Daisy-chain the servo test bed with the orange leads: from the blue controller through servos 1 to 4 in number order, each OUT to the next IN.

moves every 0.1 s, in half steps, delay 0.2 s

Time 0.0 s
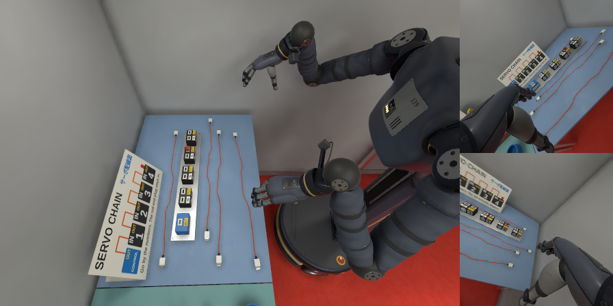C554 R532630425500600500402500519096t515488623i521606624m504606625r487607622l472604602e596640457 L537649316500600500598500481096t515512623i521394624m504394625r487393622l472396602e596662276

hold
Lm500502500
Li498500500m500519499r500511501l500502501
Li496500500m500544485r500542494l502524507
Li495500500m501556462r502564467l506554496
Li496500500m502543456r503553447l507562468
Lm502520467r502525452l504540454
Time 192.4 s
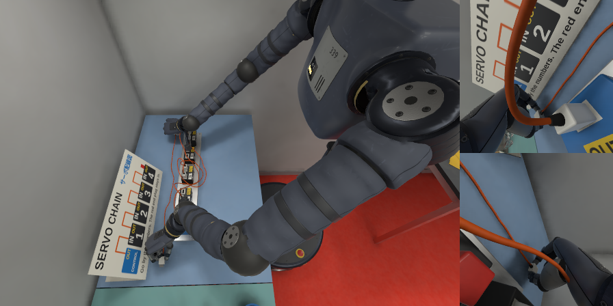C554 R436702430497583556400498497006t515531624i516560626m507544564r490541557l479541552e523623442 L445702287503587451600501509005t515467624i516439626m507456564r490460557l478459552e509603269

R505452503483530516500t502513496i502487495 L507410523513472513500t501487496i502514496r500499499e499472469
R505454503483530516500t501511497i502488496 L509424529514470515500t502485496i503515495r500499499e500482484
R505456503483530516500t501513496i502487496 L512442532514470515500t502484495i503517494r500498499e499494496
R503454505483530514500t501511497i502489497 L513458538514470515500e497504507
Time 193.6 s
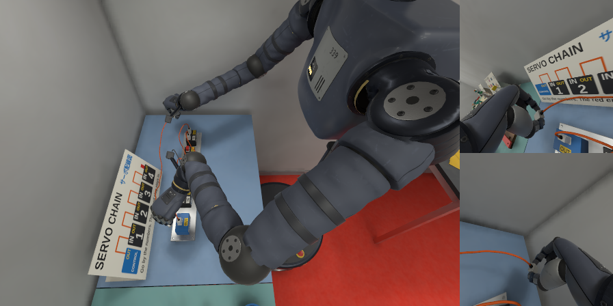C554 R441675431491597523426478564007t515531625i516561626m507545563r490543556l478542551e533626448 L453674312492598481569519570006t515468624i516439626m507456563r490457556l478458551e509605272

R526494504483530516500 L517496547514472515500e503522538
R526496504483528514500 L517496547514472515500e501520541
R526496506485528514500 L517496547514470515500e505522540
R526496506485530516500 L519498547514470515500
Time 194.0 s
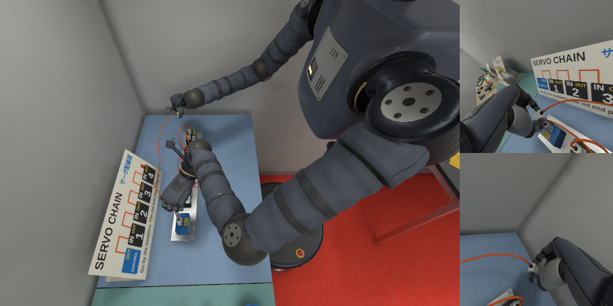C554 R446674432484598514443480580007t515531625i515561626m507545564r490543557l478542552e537628447 L456673322485598488552518583006t515468624i516438626m507456564r489457557l478458552e509609278

R526496506483530516500 L519496547514472515500
R526496504483530514500 L519502547514472515500
R528494504483530514500e525510494 L515512546514472517500
R528502504483528516500 L512530542514472517500
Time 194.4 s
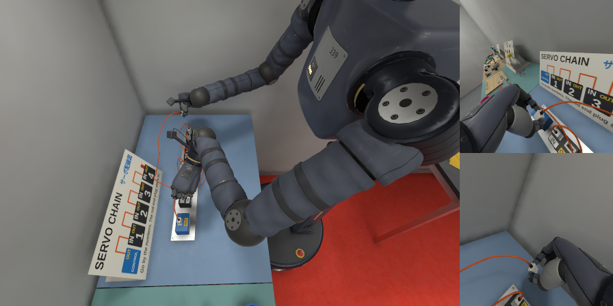C554 R452673433473596505468486594007t515531625i515561626m507545564r490543557l478542552e545632445 L460672334474596495527512596006t515468624i516438626m507456564r489457557l478458552e512616290

R528514506483528516500 L507548539514472515500
R526524504487526513500 L504552534513476513500e518518549
R519530504490518509500 L503542522511482510500i501509497e512510534
R513526501495510505500 L502526510506490507500t502490497i501511496
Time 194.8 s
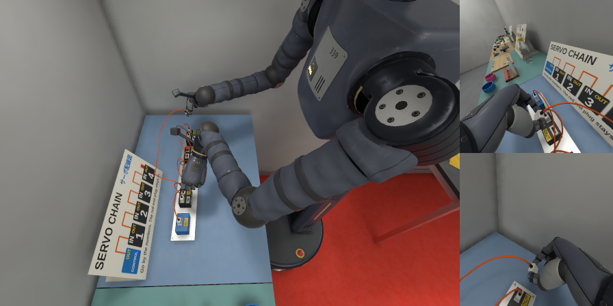C554 R457674434464593500488496599007t515531625i515561626m507545564r490543557l478542552e551633444 L462679342464593498507505600006t515468624i516438626m507456564r489457557l478458552e516621299

R506512499 Lt502491498i501509497m500500499r500500499
Lt501492498i501508498m499500500
R500500500 L500500500r501500500
hold
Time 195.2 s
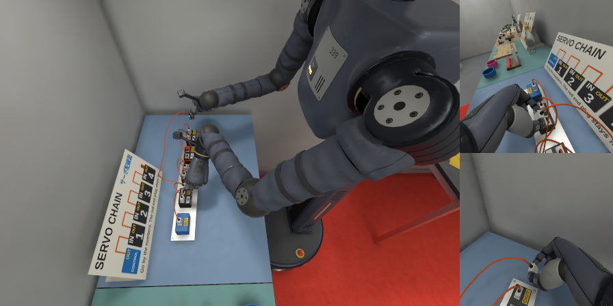C554 R460679434459591499497500600007t515531625i515561626m507545564r490543557l478542552e554635441 L462685345459591499498500600006t516468624i515439626m507456563r490457557l478458552e517622304

Lm500500501r500500501
hold
hold
hold
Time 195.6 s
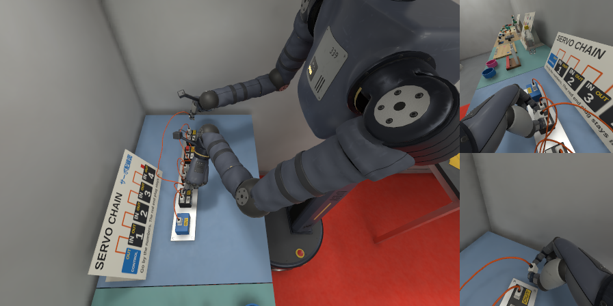C554 R460679434459591499497500600007t515531625i515561626m507545564r490543557l478542552e554635441 L462685345459591499498500600006t516468624i515439626m506456564r490457557l479458552e517622304

hold
hold
hold
hold
